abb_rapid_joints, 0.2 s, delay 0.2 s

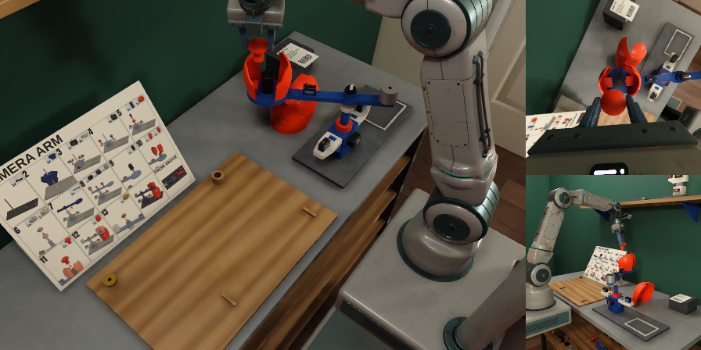R joints -6 17 -6 84 -11 72 62, 587 -35 362, 13 -22 -97, -85 -53 0, 44. Torso joints 501. Base. Camera 50 613 946, 39 -49 -78, -78 -63 0
MoveAbsJ [-6.4,17.0,-6.3,83.6,-11.3,72.2,61.6], vmax, fine, tool0;
g_MoveTo 44.5;
Set_torso [501.1];
Set_base [0.0,0.0,0.0];

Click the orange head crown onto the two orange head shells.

MoveAbsJ [-3.6,17.5,-7.7,86.5,-11.0,67.8,58.9], vmax, fine, tool0;
g_MoveTo 34.6;
Set_base [0.0,-0.1,0.0];
